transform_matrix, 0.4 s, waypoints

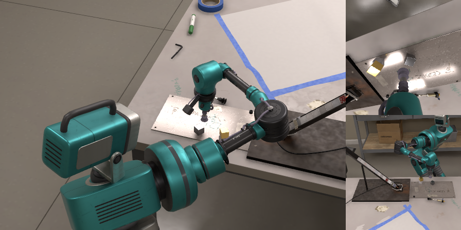R 342 -427 70, 0 0 -100, 76 65 -1, 40. Camera -880 264 1333, 68 -32 -66, -44 -90 -2
matrix: -0.646 0.763 -0.004 0.342 0.763 0.646 -0.003 -0.427 0.000 -0.006 -1.000 0.070; gripper: 0.040

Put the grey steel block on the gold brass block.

matrix: -0.643 0.766 -0.003 0.359 0.766 0.643 -0.001 -0.416 0.001 -0.003 -1.000 0.061
